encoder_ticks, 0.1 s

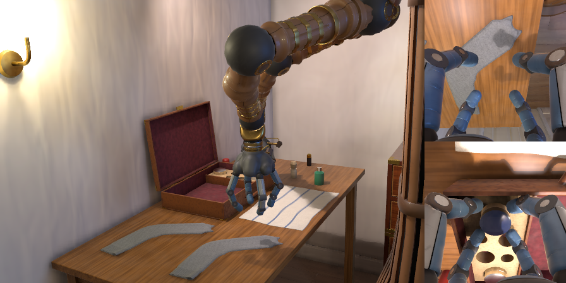R joints -47 75 127 99 115 58 78, 580 -241 842, 1 0 -100, 80 60 1, 61, tips 0 -40 179, 37 1 179, 0 41 179, -40 0 179. L joints 66 85 -135 131 53 -62 112, 406 302 929, 0 0 -100, -82 -58 0, 80, tips 0 50 179, 49 0 179, 0 -49 179, -49 0 179. Torso joints 523. Base. Camera -35 1590 1484, 40 -88 -25, -92 -40 -5
1514,2902,3495,3180,3360,2705,2937,61,0,-40,179,37,1,179,0,41,179,-40,0,179,2797,3012,514,3534,2653,1342,3321,80,0,50,179,49,0,179,0,-49,179,-49,0,179,523,0,0,2048

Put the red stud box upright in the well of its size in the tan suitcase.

1513,2903,3495,3182,3360,2705,2936,63,0,-41,179,43,0,179,0,42,179,-41,0,179,2797,3012,513,3534,2652,1342,3321,79,0,50,179,50,0,179,0,-49,179,-49,0,179,523,0,0,2048
